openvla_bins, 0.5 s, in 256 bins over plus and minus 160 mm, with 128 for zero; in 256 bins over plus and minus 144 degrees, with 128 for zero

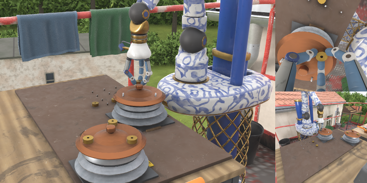R 5 -41 1270, 0 93 36, 95 -11 28, 21, tips 0 -18 146, 17 10 147, -17 10 146. Base. Camera 1361, 0 -93 -36

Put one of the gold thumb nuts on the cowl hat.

128 132 129 128 122 126 11 128 128 128 128 128 128 128 128 128 128 128 128
